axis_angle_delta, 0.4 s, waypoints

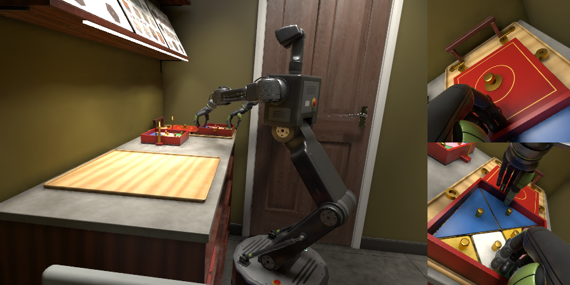R 493 -183 912, -1 14 -99, 87 50 6, 24, tips 15 28 124, 21 66 126, 4 66 125, -13 67 122, -27 69 109. L 660 -53 912, 6 -11 -99, -86 -50 0, 23, tips 15 -28 125, 21 -66 125, 4 -66 125, -12 -67 122, -28 -69 109. Base. Camera -535 1294 1196, 61 -76 -22, -77 -63 4

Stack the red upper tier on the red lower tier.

right position: 0.0 0.0 -0.3; rotation: -0.48 0.83 0.29 0.1; gripper: 2.4; thumb: 0.0 0.0 0.0; index: 0.0 0.0 0.0; ring: 0.0 0.0 0.0; little: 0.0 0.1 0.0
left position: 0.0 0.0 -0.3; gripper: 2.5; thumb: 0.0 0.1 0.0; index: 0.0 -0.1 0.0; middle: 0.0 0.0 0.0; ring: 0.0 0.0 0.0; little: 0.0 0.0 0.0
base: 0.0 0.0 0.0
